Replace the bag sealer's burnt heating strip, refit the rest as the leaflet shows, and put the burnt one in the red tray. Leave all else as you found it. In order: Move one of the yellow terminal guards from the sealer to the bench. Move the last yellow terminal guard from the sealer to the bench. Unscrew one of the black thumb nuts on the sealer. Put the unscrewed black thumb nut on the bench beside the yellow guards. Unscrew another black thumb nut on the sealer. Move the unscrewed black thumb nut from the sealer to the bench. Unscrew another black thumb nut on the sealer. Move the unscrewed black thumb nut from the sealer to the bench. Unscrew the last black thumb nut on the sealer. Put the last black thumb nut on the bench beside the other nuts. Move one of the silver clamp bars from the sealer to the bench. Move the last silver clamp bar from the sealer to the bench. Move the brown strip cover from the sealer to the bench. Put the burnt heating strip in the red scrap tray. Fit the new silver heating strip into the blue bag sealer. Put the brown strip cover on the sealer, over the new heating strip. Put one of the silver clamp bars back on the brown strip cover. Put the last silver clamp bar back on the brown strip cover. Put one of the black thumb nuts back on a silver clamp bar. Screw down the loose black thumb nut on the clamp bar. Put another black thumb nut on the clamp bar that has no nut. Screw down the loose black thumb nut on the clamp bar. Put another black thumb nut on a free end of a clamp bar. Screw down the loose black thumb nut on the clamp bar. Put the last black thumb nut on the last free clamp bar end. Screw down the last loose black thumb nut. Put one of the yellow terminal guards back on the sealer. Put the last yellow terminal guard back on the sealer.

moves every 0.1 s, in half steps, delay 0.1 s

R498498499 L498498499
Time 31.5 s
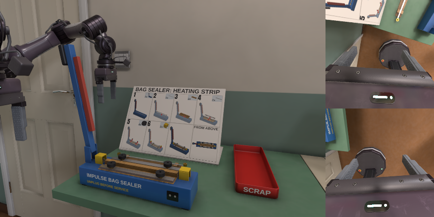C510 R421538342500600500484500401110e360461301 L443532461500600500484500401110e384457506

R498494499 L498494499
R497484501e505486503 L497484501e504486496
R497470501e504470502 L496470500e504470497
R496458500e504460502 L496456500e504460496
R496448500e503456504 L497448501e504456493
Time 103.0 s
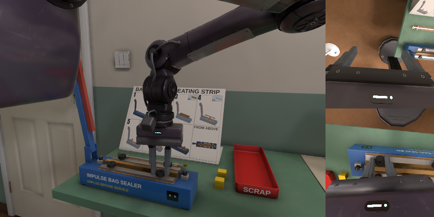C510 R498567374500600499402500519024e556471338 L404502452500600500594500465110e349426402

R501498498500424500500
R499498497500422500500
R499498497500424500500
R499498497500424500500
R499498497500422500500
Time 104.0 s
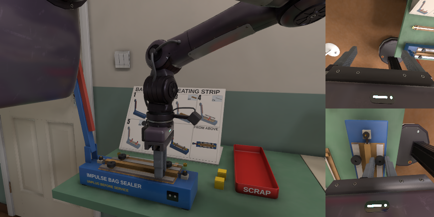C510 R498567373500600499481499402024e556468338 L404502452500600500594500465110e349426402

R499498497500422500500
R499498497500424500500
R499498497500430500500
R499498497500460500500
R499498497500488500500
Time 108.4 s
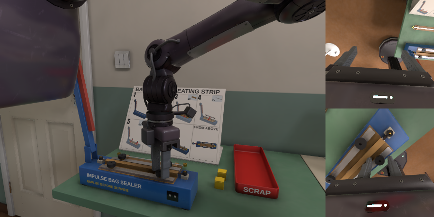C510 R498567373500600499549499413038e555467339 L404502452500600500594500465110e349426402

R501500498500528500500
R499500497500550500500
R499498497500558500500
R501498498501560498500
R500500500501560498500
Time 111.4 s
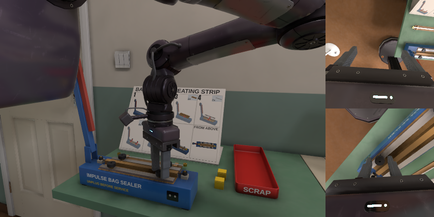C510 R498567374500600500451500587038e556479334 L404502452500600500594500465110e349426402

R501500498500500500500
hold
hold
hold
R499498497500500500497
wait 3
R501500498500500500497
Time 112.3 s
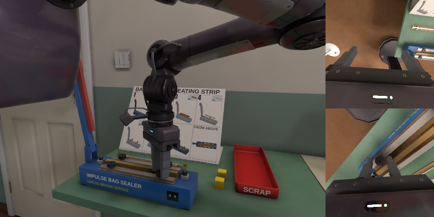C510 R498567374500600499451500587035e556479334 L404502452500600500594500465110e349426402

hold
R499498497500500500497
hold
R498498499500500500497
hold
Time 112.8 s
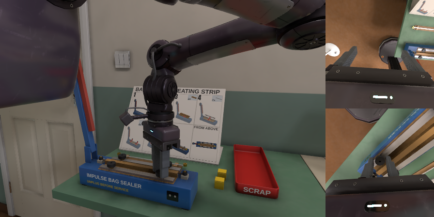C510 R498567374500600499451500587026e556479334 L404502452500600500594500465110e349426402

R501500498503500499497
hold
R501500498500500500497
hold
R501500498500500500497
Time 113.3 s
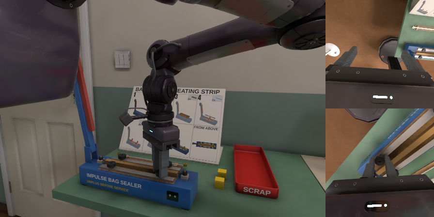C510 R498567374500600500451500587024e556479334 L404502452500600500594500465110e349426402

hold
hold
hold
hold
hold
R499498497
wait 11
R499498497500492500500
R499498497500464500500
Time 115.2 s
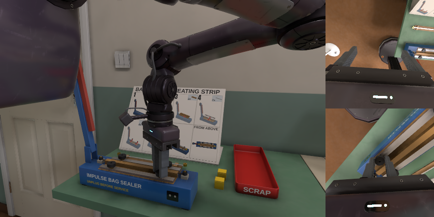C510 R498567374500600500451500587024e556479334 L404502452500600500594500465110e349426402

R499498497500436500500
R499498497500424500500
R501498498500422500500
R501498498500422500500
R501498498500424500500
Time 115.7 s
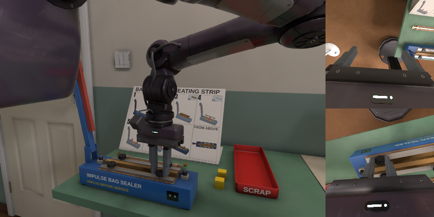C510 R498567374500600500409500540024e556478335 L404502452500600500594500465110e349426402

R501498498500424500500
R501498498500422500500
R501498498500422500500
R501498498500424500500
R501498498500424500500
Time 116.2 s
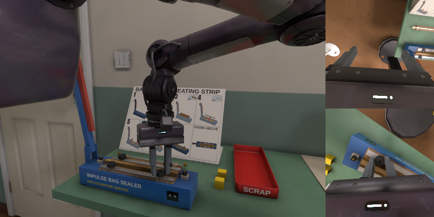C510 R498567374500600500405500468024e556477335 L404502452500600500594500465110e349426402

R501498498500424500500
R499498497499422502500
R499498497499422502500
R499498497500422500500
R499498497500424500500
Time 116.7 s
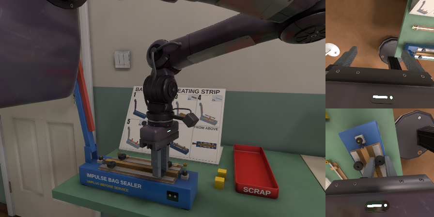C510 R498567373500600499446499416024e556476335 L404502452500600500594500465110e349426402

R499498497500424500500
R499498497500422500500
R499498497500422500500
R499498497500424500500
R499498497499432502500
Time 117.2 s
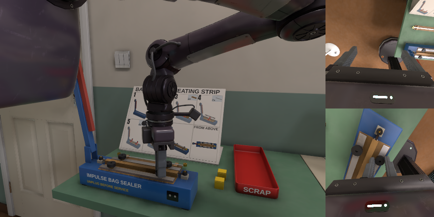C510 R498567374501600499518499402024e556475336 L404502452500600500594500465110e349426402

R499500497499458502500
hold
hold
R499498497500500500500
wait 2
R499496497e499490506
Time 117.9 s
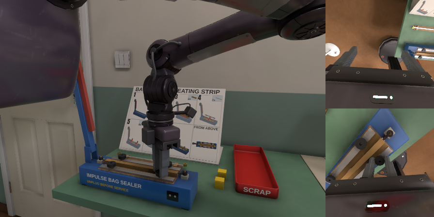C510 R498567374500600499549499413024e556474336 L404502452500600500594500465110e349426402

Re498486508
R499498497e500506500
hold
hold
hold
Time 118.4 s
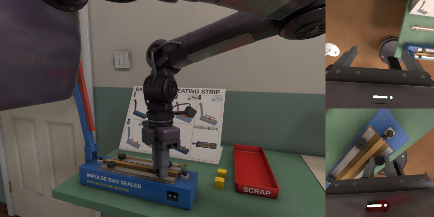C510 R498566374500600499549499413024e556474336 L404502452500600500594500465110e349427402

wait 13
R499498497500500500514
hold
hold
hold
hold
hold
hold
hold
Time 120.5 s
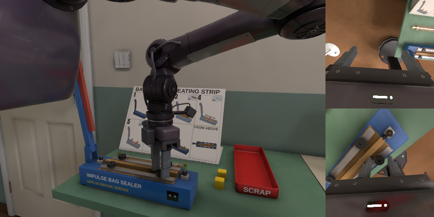C510 R498566373500600499549499413038e556474336 L404502452500600500594500465110e349427402

hold
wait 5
R501500498500510500500
R501500498500534500500
R499500497500552500500
R499498497500558500500
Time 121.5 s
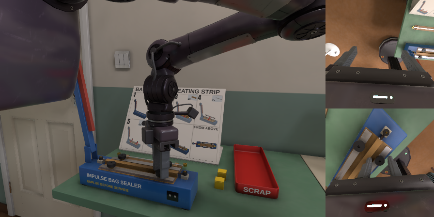C510 R498566374500600499538499408038e556475336 L404502452500600500594500465110e349427402

R500498500501560498500
R500500500501560498500
R499500497500560500500
R499498497500560500500
R499498497500560500500
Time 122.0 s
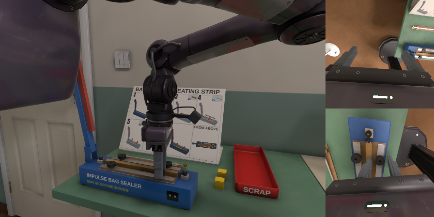C510 R498567374500600499476499403038e556477335 L404502452500600500594500465110e349427402

R499500497500558500500
R499500497500558500500
R501498498501560498500
R501498498501560498500
R499500497500560500500
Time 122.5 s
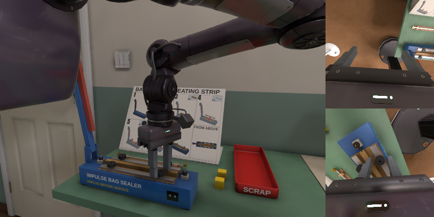C510 R498566374500600499431499428038e556478335 L404502452500600500594500465110e349427402

R499500497500560500500
R499498497500560500500
R499498497500560500500
R499500497501558498500
R500500500501558498500
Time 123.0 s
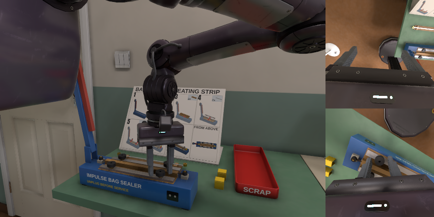C510 R498566374500600499401499484038e556480334 L404502452500600500594500465110e349427402

R500498500500560500500
R501498498500560500500
R499500497500560500500
R499500497500560500500
R499498497501560498500
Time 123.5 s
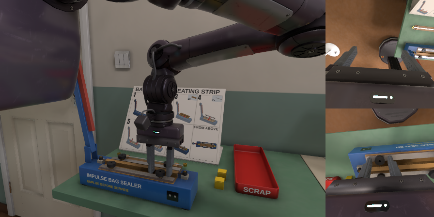C510 R498567374500600499406500535038e556482333 L404502452500600500594500465110e349427402

R499498497501560498500
R498498499500558500500
R501500498500558500500
R501500498500550500500
R501498498500526500500
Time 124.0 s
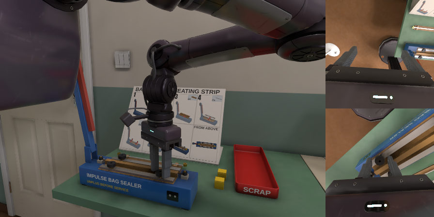C510 R498567374500600500445500583038e556483333 L404502452500600500594500465110e349427402

R499498497
R499500497500500500500
hold
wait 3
R498498499500500500497
hold
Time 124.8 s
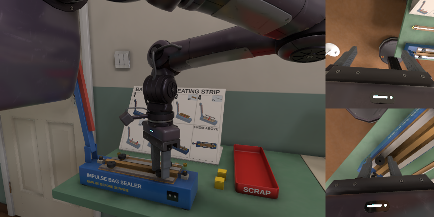C510 R498567374500600499451500587038e556484333 L404502452500600500594500465110e349427402

hold
R501498498501500498497
R501500498501500498497
R499500497500500500497
R499498497500500500497
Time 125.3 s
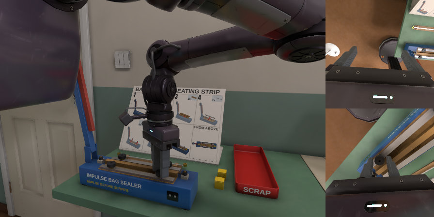C510 R498566374501600500451501587032e556484333 L404502452500600500594500465110e349427402

R501498498502500501497
R501500498502500501497
R499500497500500500497
R499498497500500500497
R499498497500500500497
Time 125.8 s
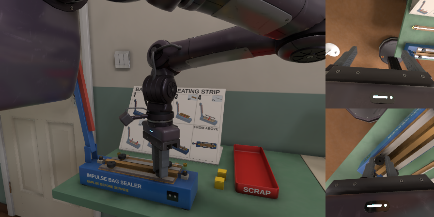C510 R498567374500600500451500587025e556484333 L404502452500600500594500465110e349427402

hold
R499498497500500500497
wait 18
R499498497500488500500
R499498497500458500500
R499498497500432500500
R499498497500424500500
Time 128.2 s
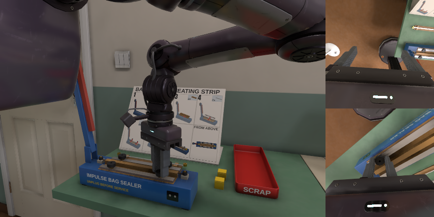C510 R498567374500600500433500574024e556484333 L404502452500600500594500465110e349427402

R499498497500422500500
R499498497500422500500
R499498497499424502500
R499498497499424502500
R499498497500422500500
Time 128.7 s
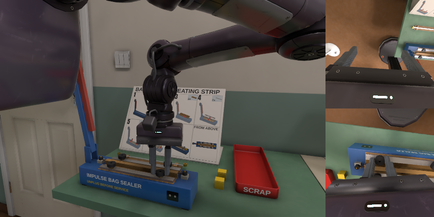C510 R498567374500600500401500516024e556483333 L404502452500600500594500465110e349427402

R501498498500422500500
R501498498500424500500
R500498500500424500500
R500498500500422500500
R500498500500422500500
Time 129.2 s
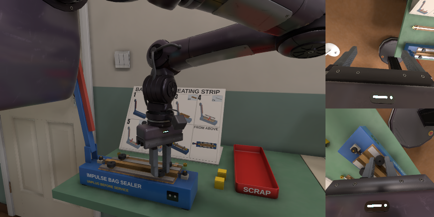C510 R498566374500600499417500445024e556482333 L404502452500600500594500465110e349427402

R499498497502424501500
R499498497502424501500
R499498497500424500500
R499498497500422500500
R499498497499422502500
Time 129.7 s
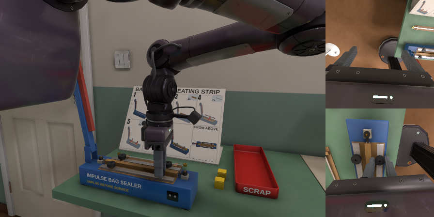C510 R498566374500600500484500401024e556481333 L404502452500600500594500465110e349427402

R499498497499424502500
R499498497500424500500
R501498498500434500500
R501498498500466500500
hold
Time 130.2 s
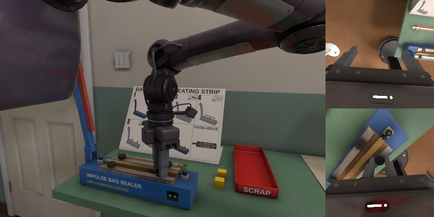C510 R498566373500600499548500412024e556480333 L404502452500600500594500465110e349427402

hold
R499498497500500500500
hold
Re500492504
R499496497
R499498497
hold
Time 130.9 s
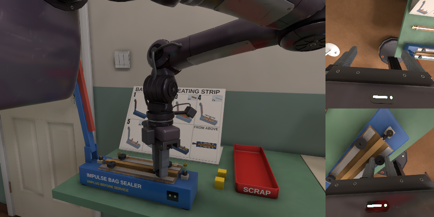C510 R498566373500600499549500413024e556479334 L404502452500600500594500465110e349427402

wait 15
R499498497500500500514
hold
hold
hold
hold
hold
hold
hold
hold
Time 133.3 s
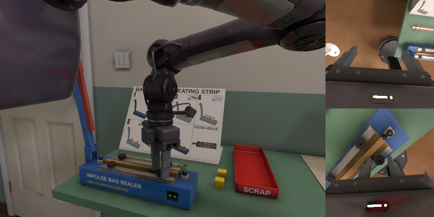C510 R498566373500600499549499413038e556479334 L404502452500600500594500465110e349427402

hold
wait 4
R501500498500510500500
R501500498500534500500
R501500498500552500500
R499498497500558500500
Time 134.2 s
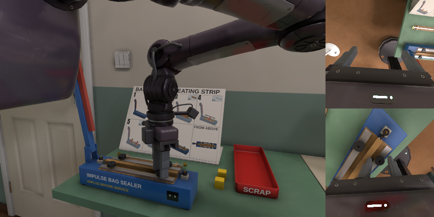C510 R498566373499600499533499406038e557480334 L404502452500600500594500465110e349427402

R498498499501560498500
R498498499501560498500
R499500497500560500500
R501500498500560500500
R501498498500560500500
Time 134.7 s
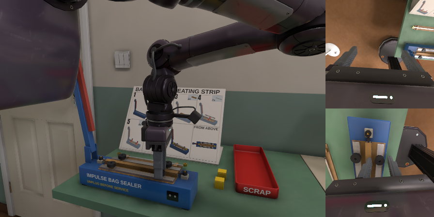C510 R498566373500600499481499402038e556481333 L404502452500600500594500465110e349427402

R499498497500560500500
R499500497500558500500
R501500498501558498500
R501498498501560498500
R498498499500560500500
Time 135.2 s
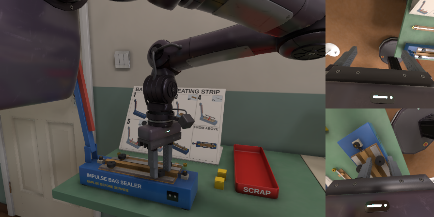C510 R498566374500600500427500432038e556483333 L404502452500600500594500465110e349427402

R498500499500560500500
R499500497500560500500
R499498497501560498500
R499498497501560498500
R499498497500558500500
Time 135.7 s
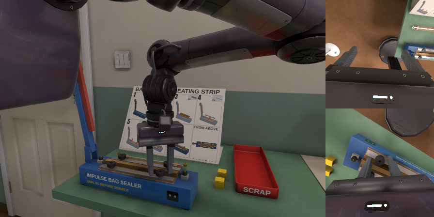C510 R498566374500600500401500484038e556484332 L404502452500600500594500465110e349427402

R501500498500558500500
R501500498500560500500
R501498498500560500500
R499498497501560498500
R499500497501560498500
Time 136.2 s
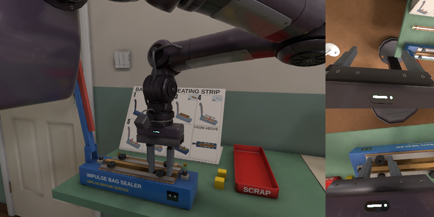C510 R498566374500600500409500541038e556485332 L404502452500600500594500465110e349427402

R498500499500560500500
R501498498500560500500
R499498497500558500500
R499500497500550500500
R499500497500526500500
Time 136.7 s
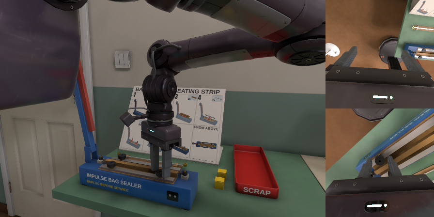C510 R498566374500600500441501581038e556485332 L404502452500600500594500465110e349427402

hold
hold
R500498500
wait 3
R499500497500500500497
hold
hold
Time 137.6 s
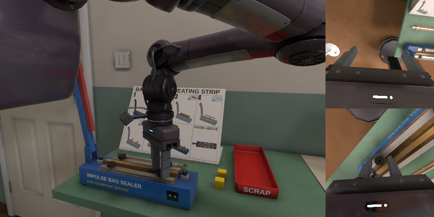C510 R498566374500600499451501587038e556485333 L404502452500600500594500465110e349427402

hold
R501498498500500500497
hold
R499498497500500500497
hold
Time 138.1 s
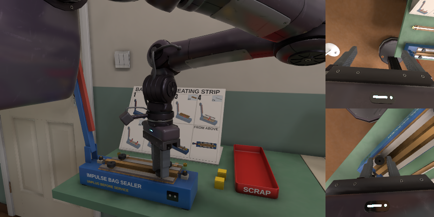C510 R498566374500600499451501587030e556485333 L404502452500600500594500465110e349427402

R499500497503500499497
hold
R501498498500500500497
hold
R501498498500500500497
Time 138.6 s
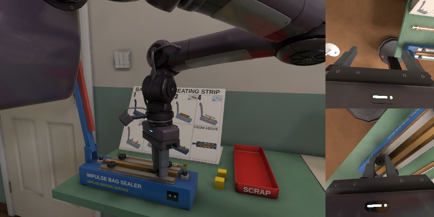C510 R498566374500600500451500587025e556485332 L404502452500600500594500465110e349427402

hold
R501498498500500500497
hold
hold
hold
hold
hold
hold
hold
hold
R499498497
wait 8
R499498497500488500500
R499498497500458500500
R499498497500432500500
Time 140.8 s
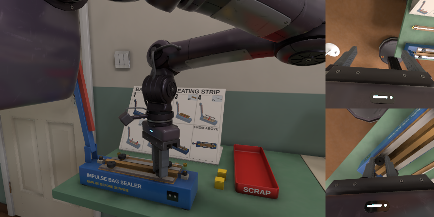C510 R498566374500600500448500585024e556485332 L404502452500600500594500465110e349427402

R499498497500424500500
R499498497500424500500
R499498497500422500500
R499498497500422500500
R499498497500424500500
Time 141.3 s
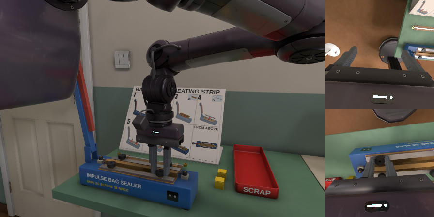C510 R498566374500600500405500531024e556484333 L404502452500600500594500465110e349427402

R499498497499424502500
R499498497499422502500
R499498497500422500500
R499498497500424500500
R498498499500424500500
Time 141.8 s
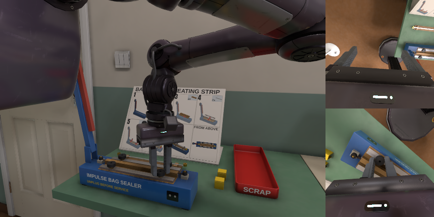C510 R498566374500600500409500458024e556483333 L404502452500600500594500465110e349427402

R498498499500422500500
R498498499499422502500
R498498499499424502500
R499498497502424501500
R499498497502422501500
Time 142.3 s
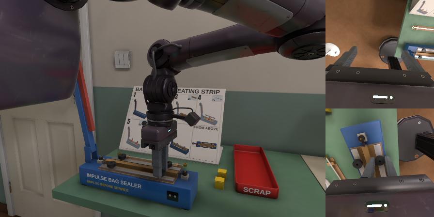C510 R498566373500600499462499408024e556483333 L404502452500600500594500465110e349427402

R499498497500422500500
R499498497500422500500
R499498497500424500500
R499498497500436500500
R499498497500466500500
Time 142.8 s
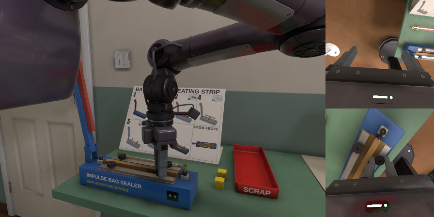C510 R498566374500600500535500406024e556482333 L404502452500600500594500465110e349427402

hold
hold
R499498497500500500500
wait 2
R499496497e500490504
Re501486507
